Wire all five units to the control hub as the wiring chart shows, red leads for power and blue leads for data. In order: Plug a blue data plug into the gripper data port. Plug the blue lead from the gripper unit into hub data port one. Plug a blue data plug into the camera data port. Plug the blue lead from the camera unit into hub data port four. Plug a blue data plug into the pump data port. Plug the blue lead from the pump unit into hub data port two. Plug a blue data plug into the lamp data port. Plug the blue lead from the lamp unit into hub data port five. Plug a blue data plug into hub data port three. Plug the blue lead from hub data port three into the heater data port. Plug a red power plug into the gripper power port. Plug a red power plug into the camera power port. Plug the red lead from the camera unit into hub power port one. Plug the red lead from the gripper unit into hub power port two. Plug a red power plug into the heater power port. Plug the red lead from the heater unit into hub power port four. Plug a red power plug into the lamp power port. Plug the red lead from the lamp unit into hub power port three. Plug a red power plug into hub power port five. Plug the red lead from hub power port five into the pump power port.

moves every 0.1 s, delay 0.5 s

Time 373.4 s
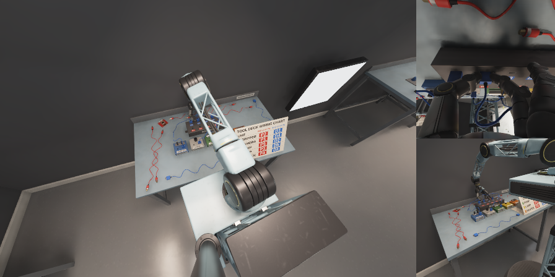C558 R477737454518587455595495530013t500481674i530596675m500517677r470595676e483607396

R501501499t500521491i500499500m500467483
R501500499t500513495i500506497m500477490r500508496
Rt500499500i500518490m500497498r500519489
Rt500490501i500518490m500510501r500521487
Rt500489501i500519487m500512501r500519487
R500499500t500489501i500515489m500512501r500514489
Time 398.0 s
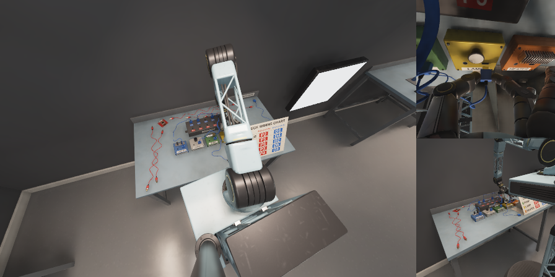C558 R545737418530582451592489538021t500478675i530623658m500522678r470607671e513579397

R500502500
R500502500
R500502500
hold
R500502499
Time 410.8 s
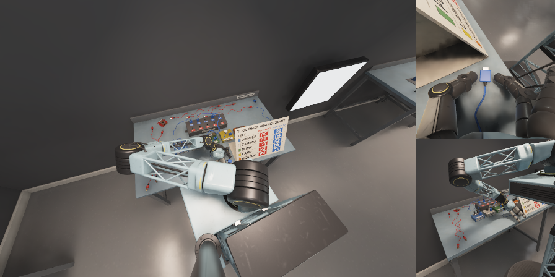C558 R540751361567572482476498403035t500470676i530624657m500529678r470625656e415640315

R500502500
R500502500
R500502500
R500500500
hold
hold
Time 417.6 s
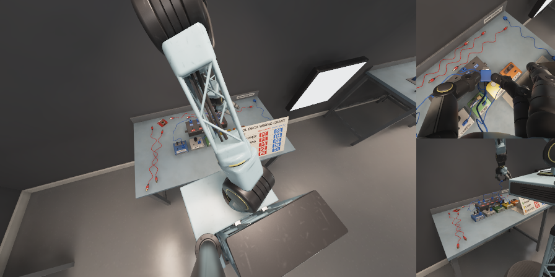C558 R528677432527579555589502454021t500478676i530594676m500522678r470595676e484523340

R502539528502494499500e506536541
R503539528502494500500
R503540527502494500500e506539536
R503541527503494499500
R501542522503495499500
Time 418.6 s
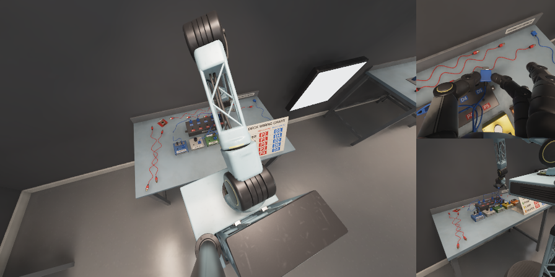C558 R533709465512574566598501480021t500478676i530594676m500522678r470595676e497552379

R499517499m500493498
Rt500505498i500502499m500494498r500501499
Rt500503499i500506498m500497500r500505497
R500500499i500510495m500497499r500509495
Ri500510495m500496499r500511494
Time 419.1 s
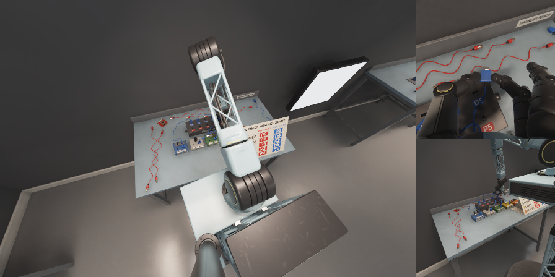C558 R532730471510572568599500486021t500478676i530594676m500522678r470595676e497573390

Ri500508495r500509495
Ri500506496r500507496
hold
hold
hold
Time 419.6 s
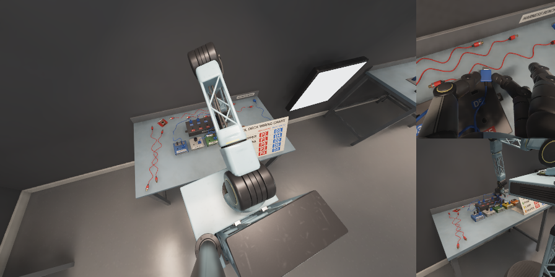C558 R532734471509572569599501486022t500478676i530600674m500523678r470599674e497577392

R501501500i500502499r500501499
R501502501
R502502501
hold
R501501500
R500502500
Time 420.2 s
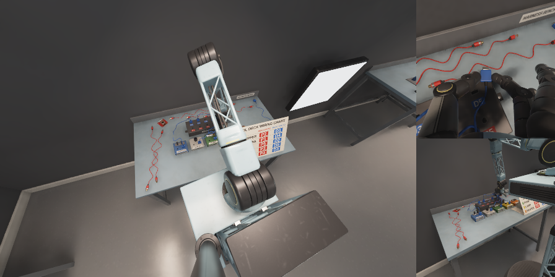C558 R532735471509572569599500486021t500478676i530609668m500523678r470609668e497577392

R500502500
R500502500
R500502500
R500502500
R500502500
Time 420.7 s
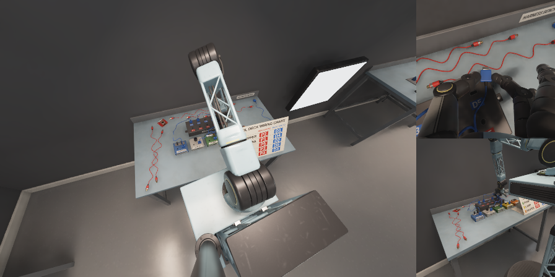C558 R533735471509572569599500486021t500478676i530611667m500523678r470610668e497578393

hold
R500500500
hold
hold
hold
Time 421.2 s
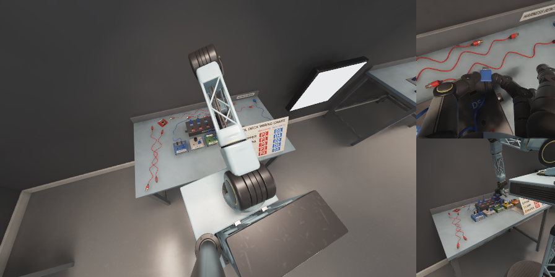C558 R533737471509572569599500486021t500478676i530611667m500523678r470610668e497579393

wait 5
R501502499505500500500t500501499m500498499
R501504499510501499500t500499500m500499500
R500506498512502499500m500501500
R499506499512502499500m500501500
R500505499512502499500m500501500
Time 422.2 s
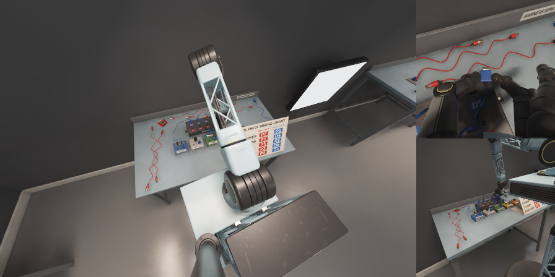C558 R533737471509572569599500486021t500478676i530611667m500523678r470610668e497579393

R500504500512502499500
R500502500508501499500
Rt500499500
hold
hold
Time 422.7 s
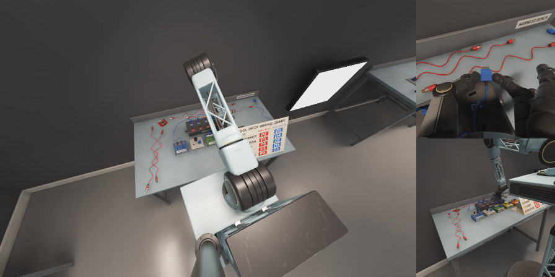C558 R533738471512561578599502484024t500477676i530611667m500524678r470610668e491588394

hold
hold
hold
Rt500503500i500514489m500496500r500515489
Rt500505500m500494500
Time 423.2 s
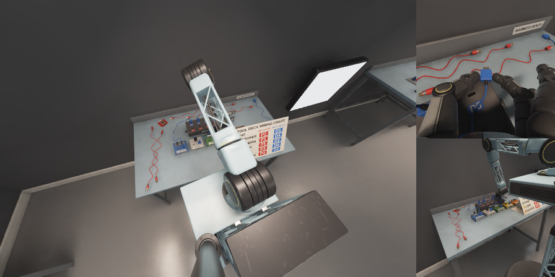C558 R533739471513552584599502483026t500476676i530611667m500525678r470610668e488595395

Rm500498500
Rt500508497i500502499m500487495r500502499
Rt500515494i500495504m500476490r500494505
Rt500518493i500493506m500471488
Rt500513496i500492506m500480493r500492506
R500497500499500500500t500510496i500492506m500484494r500492506
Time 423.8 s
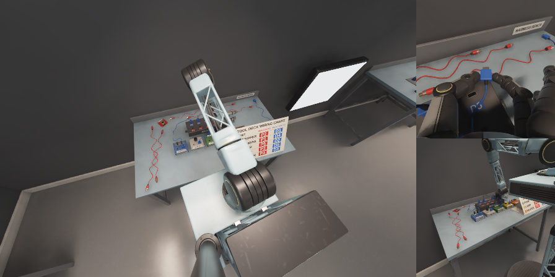C558 R533739471513552585599502483023t500477676i530622659m500523679r470622659e488595395

R500491500496499499500i500492506r500492506e499486496
R500485500492498499500i500492505r500492505
R499480500489498499500t500511496i500492505m500482493r500492505
R499481500487498499500i500492505r500492505
R498486500485497499500t500513495i500492505m500478492r500492505
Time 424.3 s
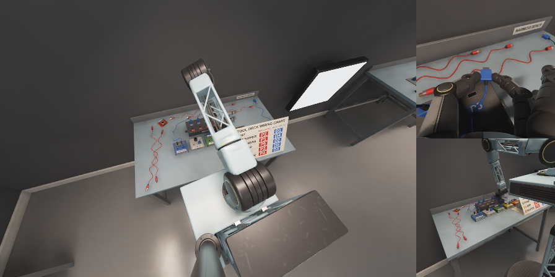C558 R533739471513552585599502483020t500478676i530618663m500522678r470617663e488595395

R497490500484496499500t500516494i500492505m500475490r500492504
R496492500484496499500t500518493i500494503m500472488
R496492499484497499500t500520492m500470486r500496502
R496492499484497499500t500521491m500467484r500496502
R496493499484497499500i500498501
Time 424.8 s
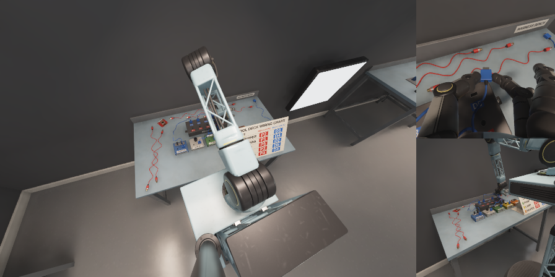C558 R532732471512563576599499486020t500478676i530606671m500522678r470606671e491581391

R496493500484496499500i500497501m500467485
R496493500484496499500r500499500
R496493500484497499500
R496493500484497500500
R495493500484497500500e539499505
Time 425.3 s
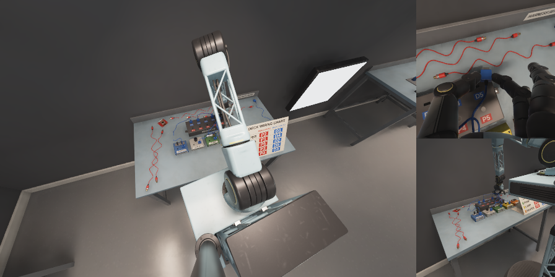C558 R530728470510583554600493493019t500479675i530597675m500521678r470596676e502566389

R496494500484497499500
R496494500484496499500
R495495500484496500500
R495495501484497500500
R496497501484497500500
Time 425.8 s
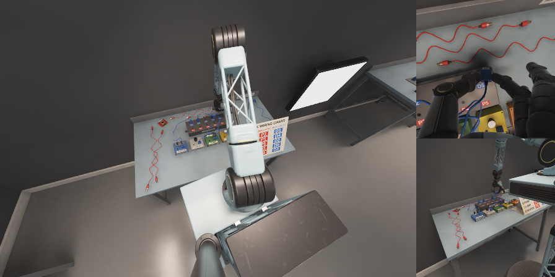C558 R528725469509594532600490501019t500479675i530594676m500521678r470594676e518560389

R496502500484497499500
R497506500484497499500
R496510500484497499500
R497511500485497499500
R498511500485497499500
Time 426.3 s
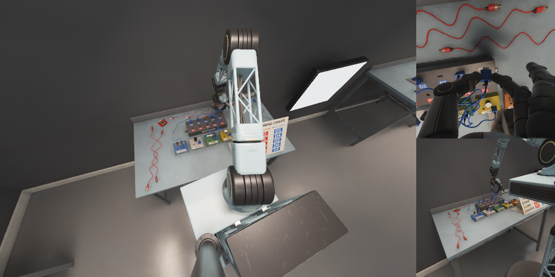C558 R526721468510599502599490511019t500479675i530594676m500521678r470594676e529563392

R498509499485497499500e500542513
R498509499486497499500
R498508500488497499500
R498507500491498499500
R499505500494499500500
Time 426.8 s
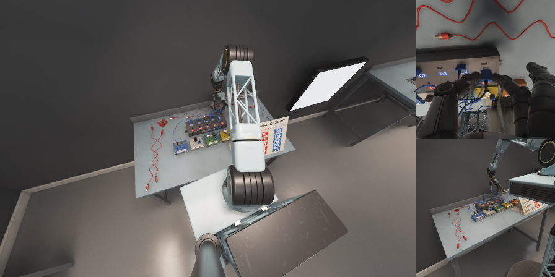C558 R525725467512597477598492518019t500479675i530594676m500521678r470594676e531579399

R500502500497499500500t500518493m500470487
Rt500513496i500498501m500478492r500498501
Rt500509497m500483494
Ri500499500r500499500
Ri500501500
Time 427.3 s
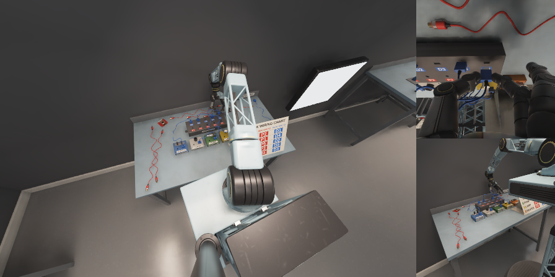C558 R524729467515588455597496525019t500479675i530594676m500521678r470594676e530599404

Rm500483494r500501500
hold
hold
R501501500
R501503500
R501504501500499500500
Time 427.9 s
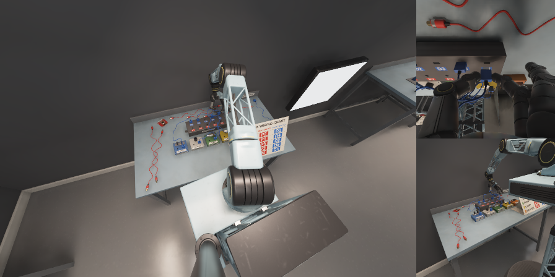C558 R524729467516588454597496525020t500478676i530594677m500522678r470594677e529602405

R501504501
R501505501
R501505500
R501504500
R500503500
R500502500
R500502500
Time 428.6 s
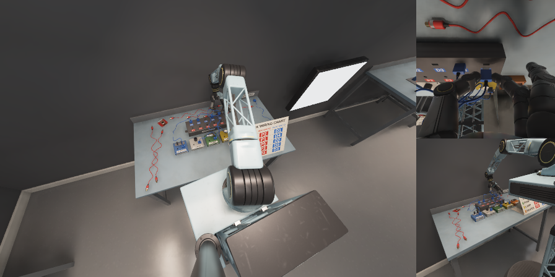C558 R524730467516588454596496526020t500478676i530594677m500522678r470594677e529603405

hold
R500501500
R499501500
R499502500
R500502500
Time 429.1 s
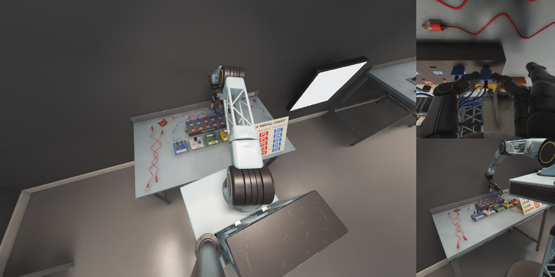C558 R524732467516587454596496526020t500478676i530594677m500522678r470594677e529605406

R500502500
R500503500t500511496i500500499m500482493r500501499
Rt500513495m500478492
Rt500515494m500475490
Rt500517493m500472488
